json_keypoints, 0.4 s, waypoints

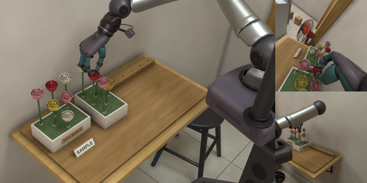R 456 414 1017, 0 0 -100, 0 100 0, 17, tips 15 31 124, 24 61 125, 6 64 125, -10 41 60, -21 40 54. Base. Camera -476 985 1848, 58 -49 -65, -59 -80 7
{"arm": {"points": [456.5, 413.4, 1137.1, 456.3, 395.4, 1017.1, 456.4, 432.0, 1017.2], "thumb": [15.0, 31.0, 124.0], "index": [23.7, 61.3, 124.9], "middle": [5.9, 63.8, 125.0], "ring": [-9.7, 40.7, 60.3], "little": [-21.4, 40.3, 54.1]}, "base": [0.0, 0.0, 0.000]}

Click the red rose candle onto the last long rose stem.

{"arm": {"points": [460.2, 412.5, 1136.1, 460.0, 393.8, 1016.1, 460.1, 431.5, 1016.2], "thumb": [14.9, 30.3, 123.6], "index": [23.7, 61.3, 125.8], "middle": [6.9, 63.8, 125.0], "ring": [-9.7, 40.7, 62.4], "little": [-21.0, 39.3, 56.6]}}
